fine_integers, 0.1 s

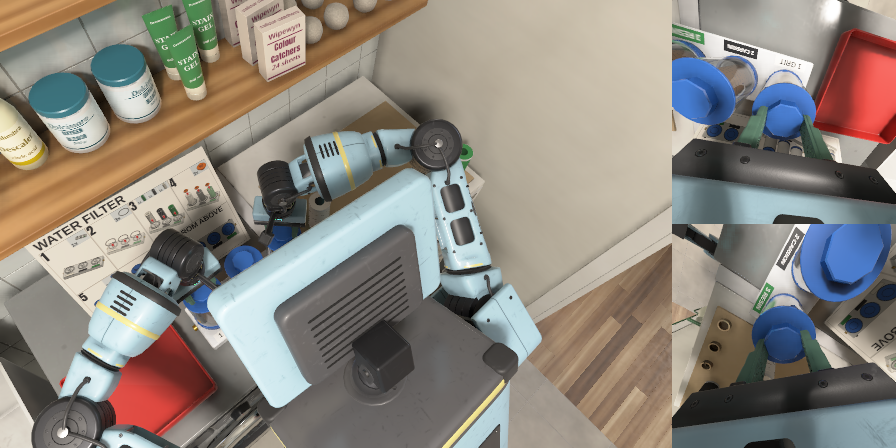R 488 -106 186, 0 0 -100, 69 72 0, 46. L 488 119 187, 0 0 -100, -2 100 0, 46. Base. Camera 85 157 1164, 31 -34 -89, -66 -75 6
48829,-10600,18630,-11747,-29099,-23,4564,48841,11886,18681,-330,31404,-4,4563,0,0,0

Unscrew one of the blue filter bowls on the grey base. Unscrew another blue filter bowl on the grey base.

48736,-10634,18730,-4493,-31055,-9,3586,48842,11886,18781,-7689,30450,0,3576,-11,-2,-2
